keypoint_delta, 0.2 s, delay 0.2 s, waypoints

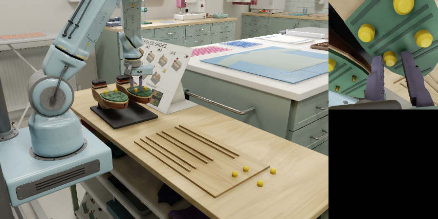R -127 366 1160, 0 100 0, 99 0 12, 22. Base. Camera 1258, 0 37 93, 100 1 0

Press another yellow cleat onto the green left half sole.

R512478486500500502500500502 B500500500
